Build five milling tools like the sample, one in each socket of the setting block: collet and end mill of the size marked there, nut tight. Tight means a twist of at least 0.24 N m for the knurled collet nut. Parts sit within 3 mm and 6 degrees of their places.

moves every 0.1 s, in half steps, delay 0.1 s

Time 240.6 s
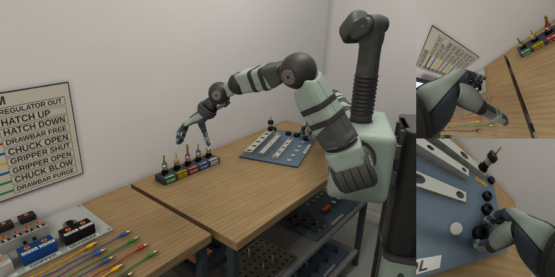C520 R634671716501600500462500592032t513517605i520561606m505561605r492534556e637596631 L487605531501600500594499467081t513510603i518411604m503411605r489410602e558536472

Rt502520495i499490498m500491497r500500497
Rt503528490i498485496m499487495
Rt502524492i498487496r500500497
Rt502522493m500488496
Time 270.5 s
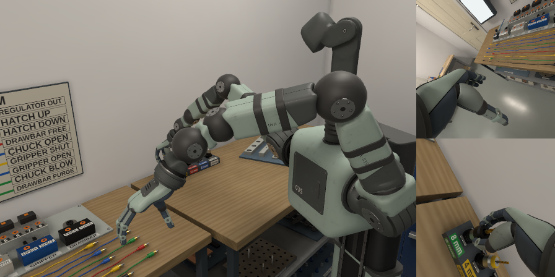C520 R448655605500600500416500555028t513519604i521559605m505560605r492534549e518564563 L468605405501600500594499533081t513510603i518411604m503411605r489410602e560536403

R503496498501618497500i499495499
R502498499502618499500t501507499m500496499r499501500
R503498498502610499500t501508499m500495499
R504498500502600499500r500501499
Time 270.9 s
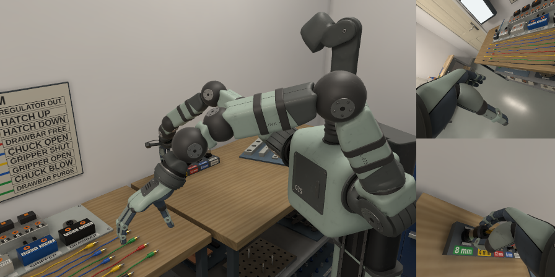C520 R448655605501600500484500599028t513518605i520558605m505560605r491536548e506567551 L468605405501600500594499533081t513510603i518411604m503411605r489410602e560536403

R506498501502590499500t501506499i499497499m500497499
R506498501500580500500t501504499m500499499r500500501
R506498499500566500500t501503500i499499500
R504498495500540500500t500501500i500499500m500499500r500500501
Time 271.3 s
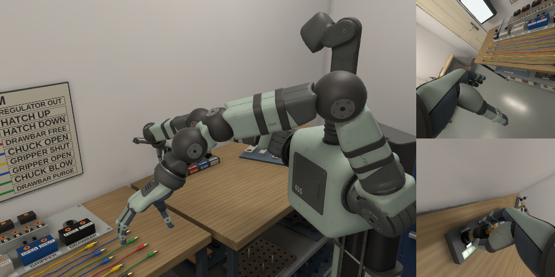C520 R448655605500600499546501589029t513517605i520558605m505560605r491536548e494589541 L468605405501600500594499533081t513510603i518411604m503411605r489410602e560536403

R507498496500520500500t500501500i501500500m500500501r500500499
Rt500500499i500501500m500501501
Rt500499500i500501500m500501500
Ri500501500m500502500
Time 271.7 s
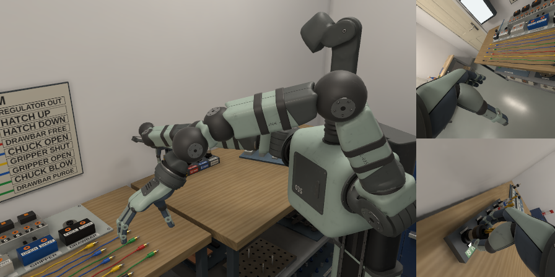C520 R448655605500600499557501582031t513516605i521560605m505560606r491536547e493600542 L468605405501600500594499533081t513510603i518411604m503411605r489410602e560536403

Rt500497500i500503500m500504500
Rt500496500i500506500m500505500r500499503
Rr500499504
Rr500499504
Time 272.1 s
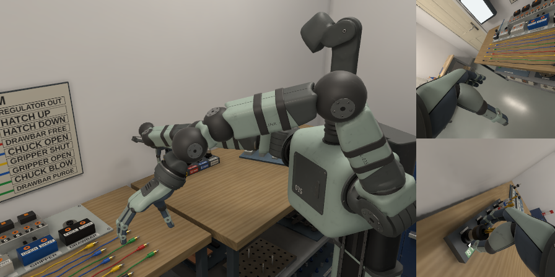C520 R448655605500600499557501582039t513513605i521564605m506565606r491535549e493600542 L468605405501600500594499533081t513510603i518411604m503411605r489410602e560536403

R503496498500494500500r500499505
R503496498500470500500i499501500r500499504
R503496498500446500500r500499503e512404504
R507494496500428500500t500501500
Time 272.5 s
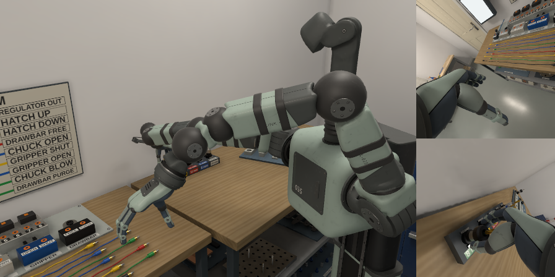C520 R448655605501600499545501589042t513512605i520566605m506566606r491534554e493597541 L468605405501600500594499533081t513510603i518411604m503411605r489410602e560536403

R504494495501418502500r500500501
R504496495501410502500
R502498496501398502500
R501498497498388501500
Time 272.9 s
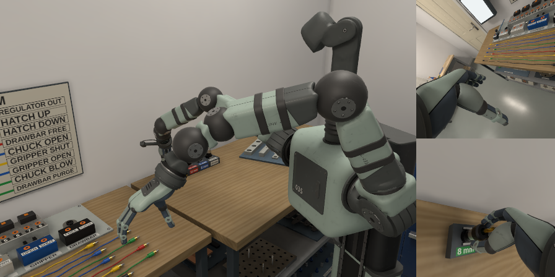C520 R449655605501600500487501599041t513512605i520566605m506566606r491534555e503572550 L468605405501600500594499533081t513510603i518411604m503411605r489410602e560536403

R502498496498382501500
R503498498499382503500
R504498500499382503500
R503498501499382503500
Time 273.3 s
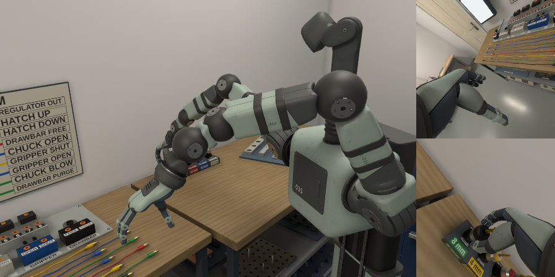C520 R448655604501600500412501548041t513512605i520566605m505566606r491534555e521564566 L468605405501600500594499533081t513510603i518411604m503411605r489410602e560536403

R503498501499380503500
R503498501499386503500t500503500i500498500m500497500e497584537
R506500501500406500500t500505500i500495500m500494500
R507500503502426499500t500505500
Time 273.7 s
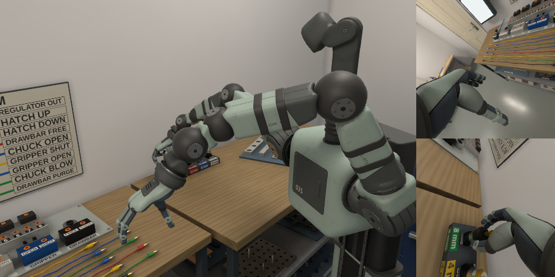C520 R448655604500600500402500478039t513514605i520565605m505564606r491534555e523574572 L468605405501600500594499533081t513510603i518411604m503411605r489410602e560536403

R506496501500442500500t499500500i500495500m500496500
R507496500500456500500t499505499i500499500m500498499
R507496500t500516496i500494498m500494497r500500498
R506498499500506500500t502528491i499489497m499489495
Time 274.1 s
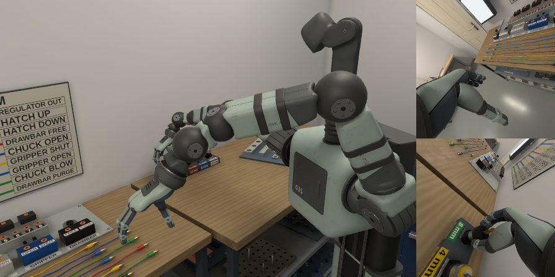C520 R448656605500600501418501443029t513518604i520560605m505559605r491534555e521592576 L468605405501600500594499533081t513510603i518411604m503411605r489410602e560536403

R504496495500532500500t502525492r500500497
R504494495500550500500t501521494m500489497
R505496497500558500500t501518495i499492498m500490497r500500498
R503496498500576500500t501516496i499493499m500491498r500500498
